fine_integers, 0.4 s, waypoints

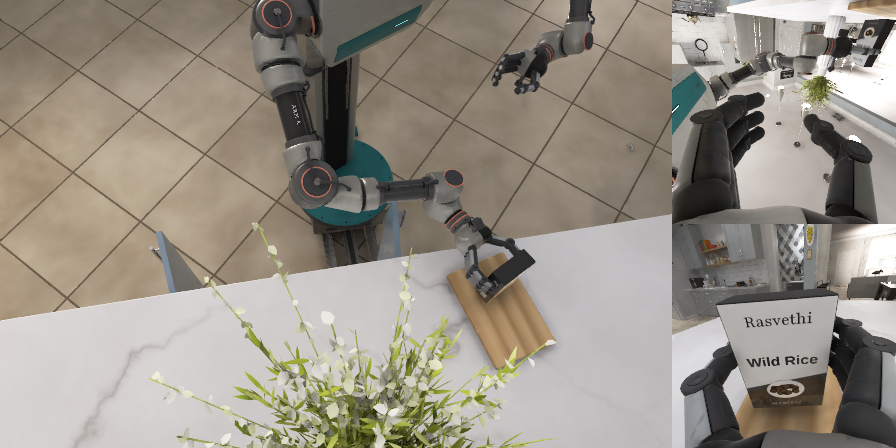R 781 -84 646, 100 4 0, 4 -100 0, 94, tips 0 -59 145, 23 53 146, 0 53 146, -23 53 146. L 378 271 684, 20 -97 13, 98 21 0, 46, tips 0 33 145, 23 -30 147, 0 -31 147, -23 -31 147. Base. Camera 886 -636 1790, -34 23 -91, 55 84 1
78132,-8394,64643,-21966,-449,-22063,9432,0,-5881,14483,2303,5321,14617,0,5322,14642,-2303,5331,14636,37770,27119,68415,9678,11911,-11061,4598,0,3265,14511,2303,-3046,14650,0,-3103,14681,-2303,-3054,14657,0,0,0

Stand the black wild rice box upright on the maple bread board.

82350,-9475,63518,-22322,162,-22317,7943,0,-4413,14656,2303,4377,14635,0,4383,14662,-2303,4499,14661,37738,27133,68434,9680,11907,-11060,4670,0,3335,14436,2303,-3047,14660,0,-3052,14678,-2303,-3054,14667,-6,4,2
